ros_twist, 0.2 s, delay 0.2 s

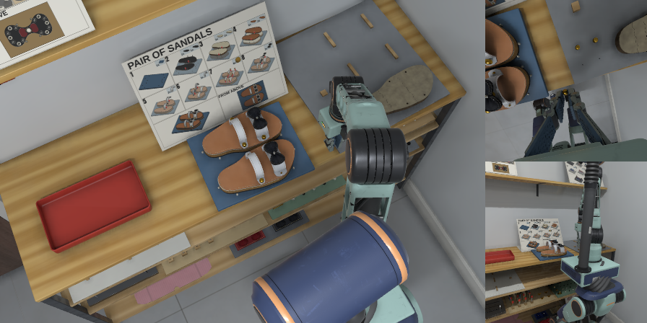R 356 -161 94, 0 0 -100, -3 -100 0, 12. Base. Camera -124 277 1428, 38 -13 -92, -44 -90 -5

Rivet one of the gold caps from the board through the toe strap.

twist: {linear: {x: -0.021, y: 0.141, z: 0.003}, angular: {x: 0.00, y: 0.00, z: 0.00}}
gripper: {position: 0.007}
cmd_vel: {linear: {x: 0.000, y: 0.000}, angular: {z: 0.00}}
